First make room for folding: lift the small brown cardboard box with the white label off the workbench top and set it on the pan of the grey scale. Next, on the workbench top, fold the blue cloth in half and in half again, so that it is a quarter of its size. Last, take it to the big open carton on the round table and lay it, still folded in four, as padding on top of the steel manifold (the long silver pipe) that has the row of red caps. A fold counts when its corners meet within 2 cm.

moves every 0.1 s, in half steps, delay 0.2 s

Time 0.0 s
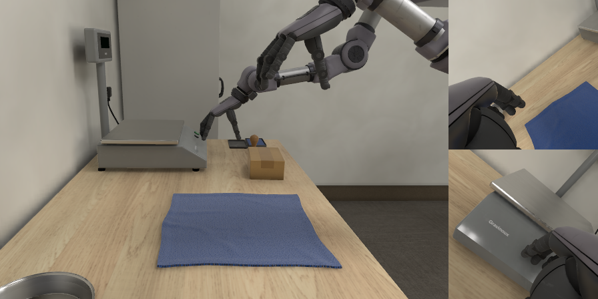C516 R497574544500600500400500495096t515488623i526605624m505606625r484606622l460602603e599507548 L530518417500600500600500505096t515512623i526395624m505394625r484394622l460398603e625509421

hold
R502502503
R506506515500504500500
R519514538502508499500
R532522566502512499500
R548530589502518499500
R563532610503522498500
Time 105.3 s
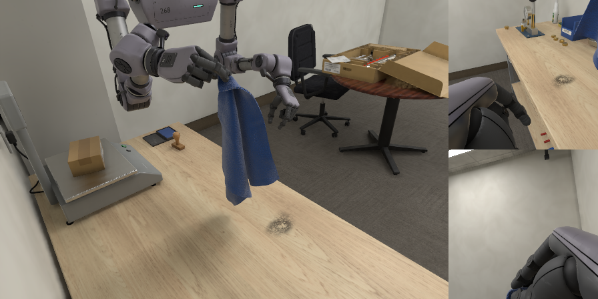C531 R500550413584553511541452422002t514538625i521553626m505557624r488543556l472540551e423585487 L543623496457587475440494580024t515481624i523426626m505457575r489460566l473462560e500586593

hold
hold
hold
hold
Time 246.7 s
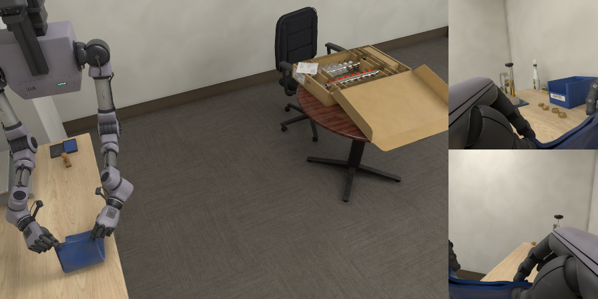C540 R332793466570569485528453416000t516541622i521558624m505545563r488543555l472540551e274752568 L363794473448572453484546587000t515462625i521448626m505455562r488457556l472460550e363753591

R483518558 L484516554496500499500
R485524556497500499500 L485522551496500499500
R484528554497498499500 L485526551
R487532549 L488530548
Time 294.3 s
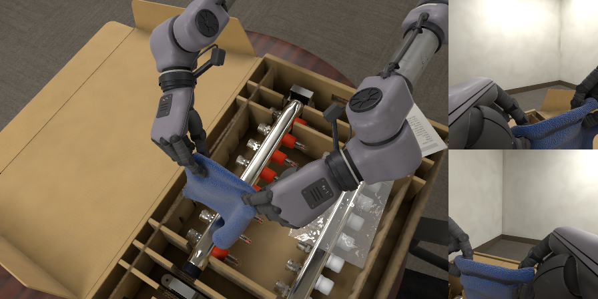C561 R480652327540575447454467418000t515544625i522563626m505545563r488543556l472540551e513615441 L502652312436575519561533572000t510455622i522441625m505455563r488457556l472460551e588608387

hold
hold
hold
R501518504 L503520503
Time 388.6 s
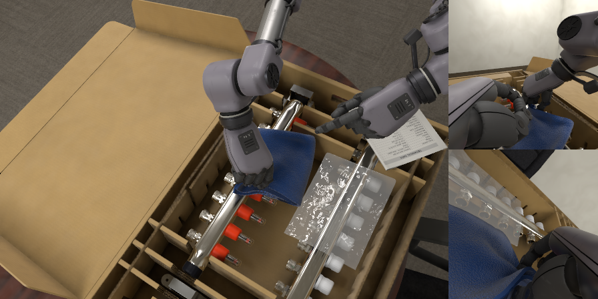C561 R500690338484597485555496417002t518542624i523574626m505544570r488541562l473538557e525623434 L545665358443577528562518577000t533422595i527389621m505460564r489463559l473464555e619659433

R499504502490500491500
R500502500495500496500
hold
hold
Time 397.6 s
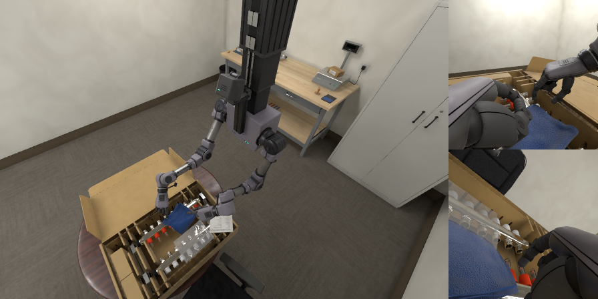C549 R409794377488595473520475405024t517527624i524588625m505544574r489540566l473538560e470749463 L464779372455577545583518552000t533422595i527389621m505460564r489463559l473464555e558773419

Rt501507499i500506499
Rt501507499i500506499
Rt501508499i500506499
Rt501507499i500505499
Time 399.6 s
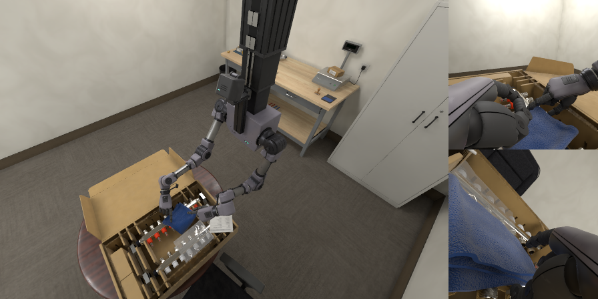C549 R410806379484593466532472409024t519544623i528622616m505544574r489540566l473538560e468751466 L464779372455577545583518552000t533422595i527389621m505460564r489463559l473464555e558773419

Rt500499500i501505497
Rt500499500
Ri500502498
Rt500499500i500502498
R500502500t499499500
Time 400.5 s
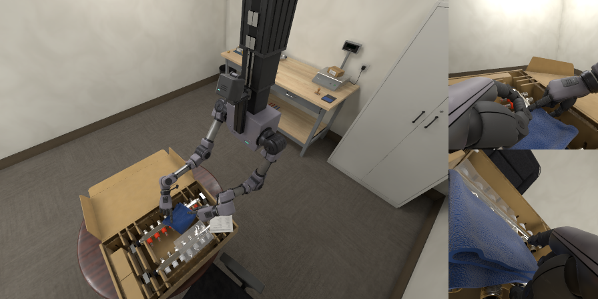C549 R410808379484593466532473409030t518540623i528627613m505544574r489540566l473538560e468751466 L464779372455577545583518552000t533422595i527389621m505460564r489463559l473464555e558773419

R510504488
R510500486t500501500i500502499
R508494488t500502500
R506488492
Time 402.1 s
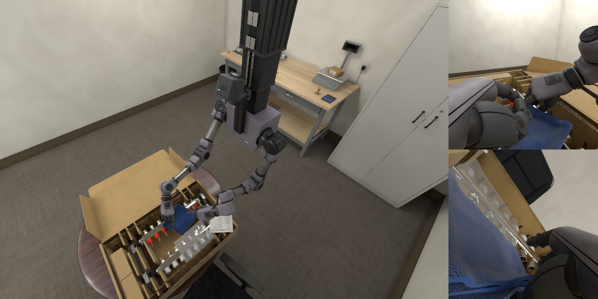C549 R414804367477590463547477415029t519541623i528626614m505544574r489540566l473538560e467743458 L464779372455577545583518552000t533422595i527389621m505460564r489463559l473464555e558773419

R498504500t500499500i500502498
Rt500499500
hold
Rt500501500i500502499
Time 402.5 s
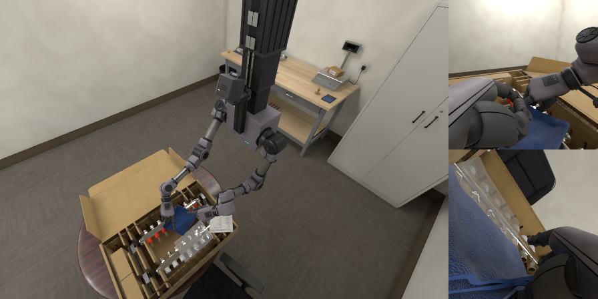C549 R414805366476590463548477415029t519541623i528626613m505544574r489540566l473538560e465740456 L464779372455577545583518552000t533422595i527389621m505460564r489463559l473464555e558773419

Rt500501500
Rt501500500
Rt500499500i500502498
Rt500499500
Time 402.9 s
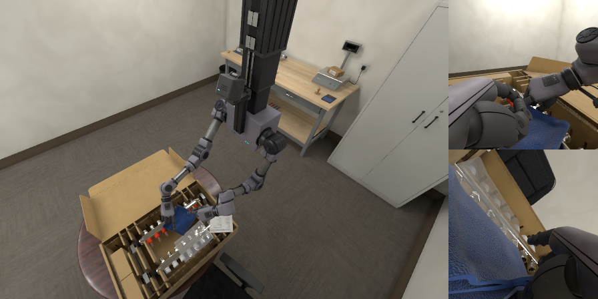C549 R414805366476590463548477415029t519541623i528627613m505544574r489540566l473538560e465740456 L464779372455577545583518552000t533422595i527389621m505460564r489463559l473464555e558773419

R502498502500502498500t500501500
R504496502502504498500i501504497
R508496504502508496500t499500500i501505496
R510496504502510494500t500498501
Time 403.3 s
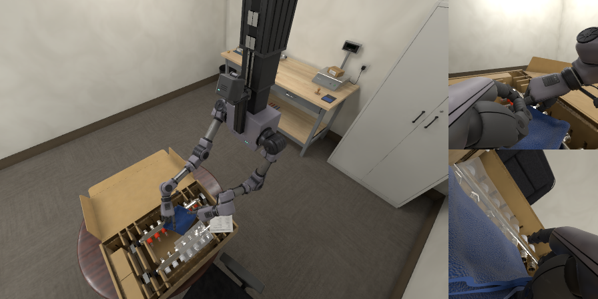C549 R414805366477590463547477415030t519541622i529629611m505544574r489540566l473538560e466741457 L464779372455577545583518552000t533422595i527389621m505460564r489463559l473464555e558773419

R510500504504510492500
R510500502504510494500i500502498
R508502502504510494500t499498501i500501499
R508504502502508496500t499498500
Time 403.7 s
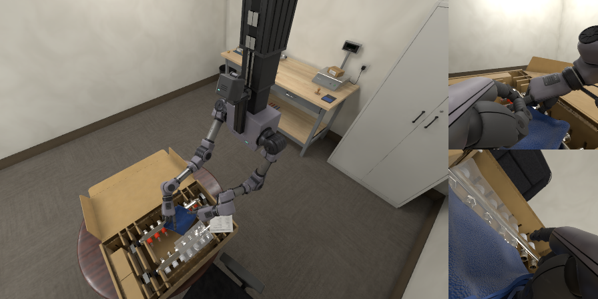C549 R416804367478592466540477411034t519540623i529634607m505544574r489540566l473538560e470744458 L464779372455577545583518552000t533422595i527389621m505460564r489463559l473464555e558773419

R502506502t499497501
R500506500t500498500
R500506500t501502500
hold
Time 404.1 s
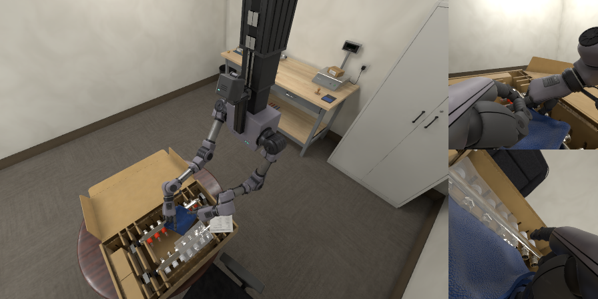C549 R417805367479593468536477409035t518539624i529635606m505544574r489540566l473538560e472746458 L464779372455577545583518552000t533422595i527389621m505460564r489463559l473464555e558773419

Rt501504499
hold
hold
Rt501500500
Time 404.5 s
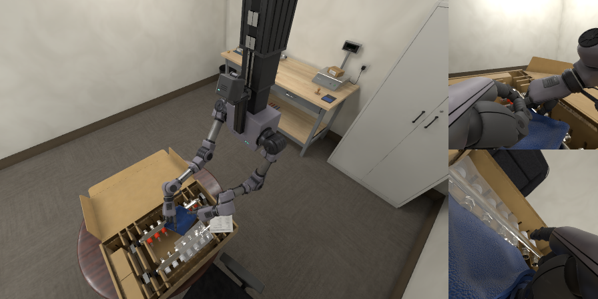C549 R417806367479593468536477409031t519543623i529635606m505544574r489540566l473538560e472746458 L464779372455577545583518552000t533422595i527389621m505460564r489463559l473464555e558773419

hold
Rt500499500
Rt500498500
R498494502502500498500
R498490502t500498501
R498486502
R500486502t500498500
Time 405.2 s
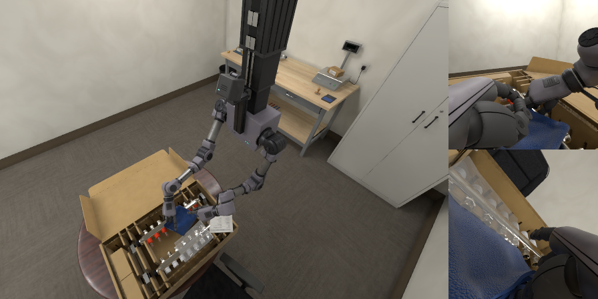C549 R417805368480593469536478409031t519543622i529635606m505544574r489540566l473538560e472746458 L464779372455577545583518552000t533422595i527389621m505460564r489463559l473464555e558773419

R500486502t500497501
R498490500
R498494500t500499500
Rt500499500
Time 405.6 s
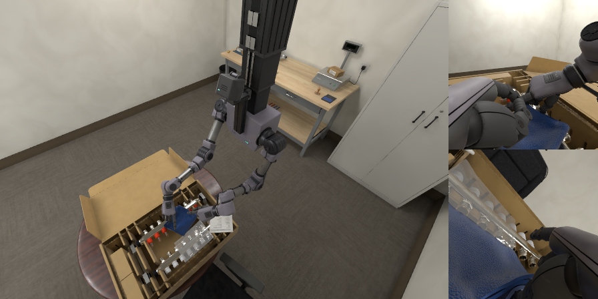C549 R417802368480593469536478409034t519540623i529635606m505544574r489540566l473538560e472746458 L464779372455577545583518552000t533422595i527389621m505460564r489463559l473464555e558773419

hold
R500500500
Rt500501500
Rt500502500
Rt500503499
Rt500503499
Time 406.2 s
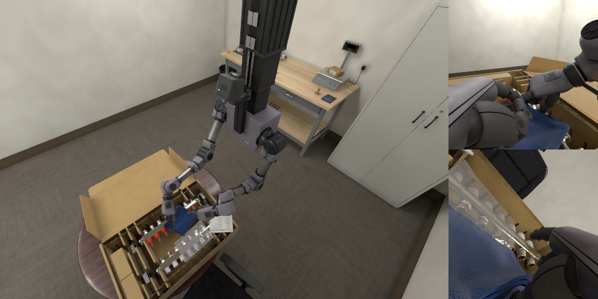C549 R417802368480593469536478409035t519539623i529635606m505544574r489540566l473538560e472746458 L464779372455577545583518552000t533422595i527389621m505460564r489463559l473464555e558773419

Rt500503499
Rt501503499
L498500498498504500500
Rt500501500 L494504494494510498500
L492506488492516494500
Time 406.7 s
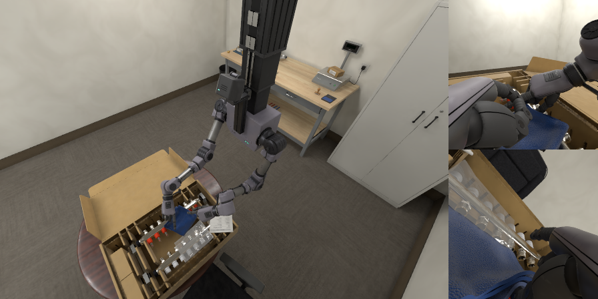C549 R417802368480593469536478409031t519543622i529635606m505544574r489540566l473538560e472746458 L464779372455577545583518552000t533422595i527389621m505460564r489463559l473464555e558773419

Rt500499500 L490508488492518494500
Rt500497501 L488508488490518494500
L486512490490518494500
L482514490490518494500
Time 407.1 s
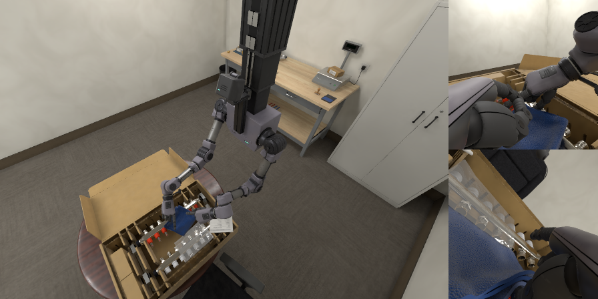C549 R417802368480593469536478409031t519543622i529635606m505544574r489540566l473538560e472746458 L463780370462581546589518542000t533422595i527389621m505460564r489463559l473464555e556772414

Rt499498501 L480516490490520494500
Rt499497501 L480518490490518494500
Rt499497501 L478522490490518492500
Rt499497501 L476524490490518492500
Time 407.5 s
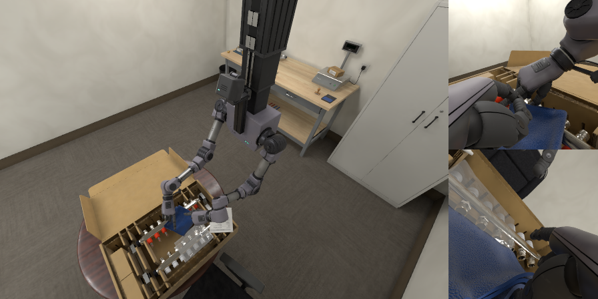C549 R417802368480593469536478409034t519540624i529635606m505544574r489540566l473538560e472746458 L459783368472585544595516528000t533422595i527389621m505460564r489463559l473464555e550770409

L474524490490518494500
Rt500501500 L470530488488520494500
L462544486486524492500
Rt501503499 L458552486488524492500
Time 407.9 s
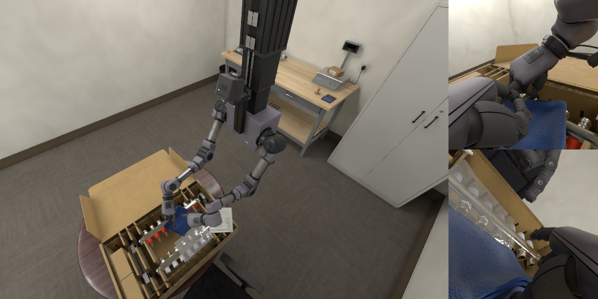C549 R417802368480593469536478409037t518537625i529635606m505544574r489540566l473538560e472746458 L455788366482589541598514515000t533422595i527389621m505460564r489463559l473464555e543766405

Rt501503499 L462552490490516494500
Rt501503499 L470546496494508496500
Rt501503499 L480538502
L488526500498500500500
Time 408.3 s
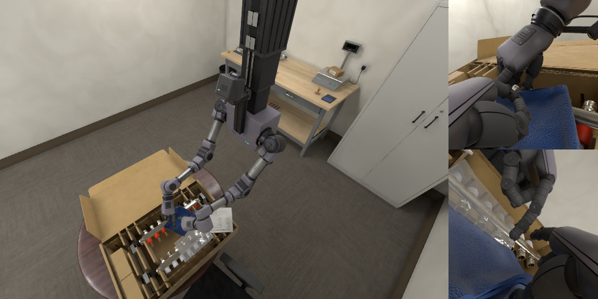C549 R416802368480593469536478409034t519540624i529635606m505544574r489540566l473538560e472746458 L447799364492593536600509500000t533422595i527389621m505460564r489463559l473464555e533760401

L494524498
L498520498
L500518500
Rt500499500 L500514500
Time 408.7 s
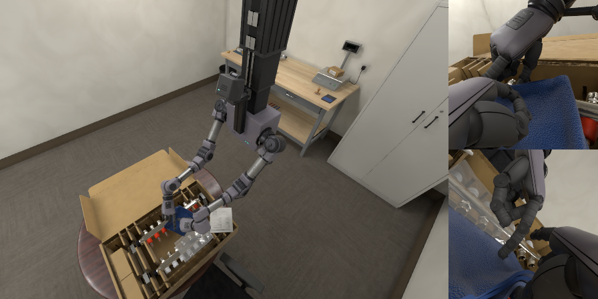C549 R417802368480593469536478409032t519542623i529635606m505544574r489540566l473538560e472746458 L445805364492593536600509499000t533422595i527389621m505460564r489463559l473464555e530757400

Rt499498500 L500512500
L500508500
Rt499498500 L500506500
hold
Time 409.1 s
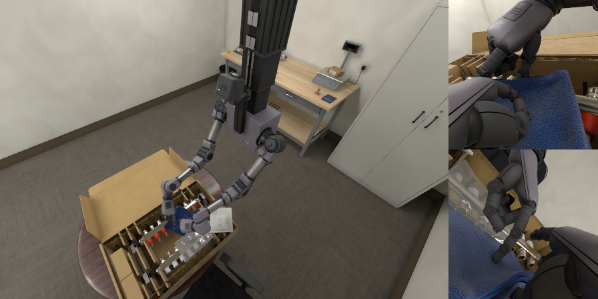C549 R417802368480593469536478409033t519541623i529635606m505544574r489540566l473538560e472746458 L445807364492593535600509499000t533422595i527389621m505460564r489463559l473464555e530757400

Li500501500
Rt500499500
hold
hold
L500502500
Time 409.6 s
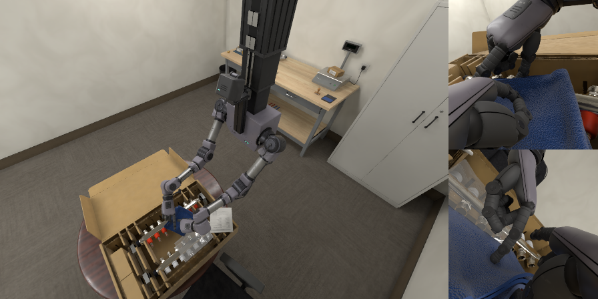C549 R417802368480593469536478409034t518540623i529635606m505544574r489540566l473538560e472746458 L445808364492593535600509499000t533422595i526390621m505460564r489463559l473464555e530757400

L500504500
L500506500
Li500500501
L500504502
Rt500501500 L498504504500504500500
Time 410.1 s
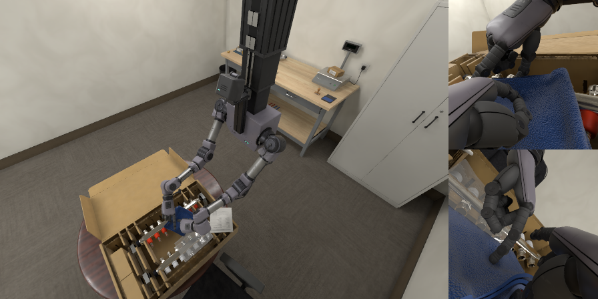C549 R417802368480593469536478409035t518539623i529635606m505544574r489540566l473538560e472746458 L445808364492593535600509499000t533422595i526390621m505460564r489463559l473464555e530757400

L494504508500506500500
L492502510500506498500i500501500
L492502512500506498500
L492502512500508498500
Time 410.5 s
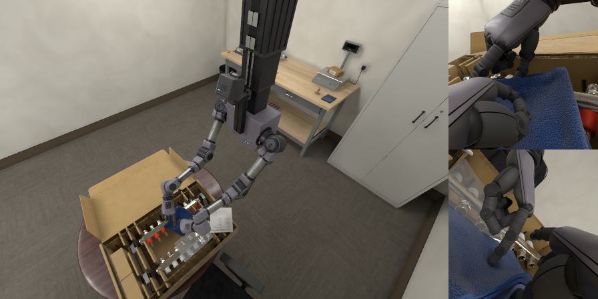C549 R417802368480593469536478409034t518540623i529635606m505544574r489540566l473538560e472746458 L444809364492593535599510497000t533422595i526390622m505460564r489463559l473464555e530757399

Rt500499500 L490502512500508498500
L490500514500508498500
L492500514500508498500
L492500514500508498500
